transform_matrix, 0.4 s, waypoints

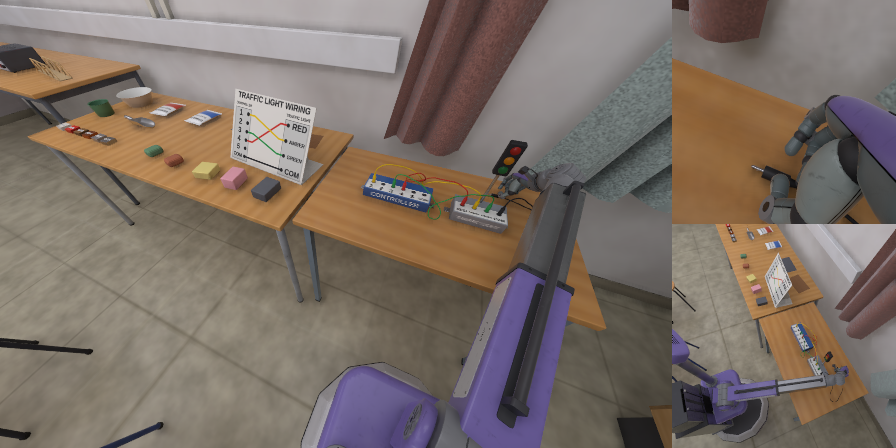R 906 -126 24, 2 40 -92, 100 -5 0, 7, tips 17 29 104, 18 67 105, 6 36 87, -8 32 78, -18 32 70. Base. Head 23 49. Camera 29 201 610, 61 26 -75, 39 -92 0
matrix: 0.049 0.999 0.016 0.906 0.917 -0.051 0.396 -0.126 0.396 -0.004 -0.918 0.024; gripper: 0.007; thumb: 0.017 0.029 0.104; index: 0.018 0.067 0.105; middle: 0.006 0.036 0.087; ring: -0.008 0.032 0.078; little: -0.018 0.032 0.070
base: 0.000 0.000 0.000
head: 0.401 0.849

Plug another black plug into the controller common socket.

matrix: 0.026 0.999 0.047 0.909 0.915 -0.043 0.401 -0.124 0.402 0.033 -0.915 -0.004; index: 0.018 0.066 0.105; little: -0.018 0.033 0.070
head: 0.399 0.849
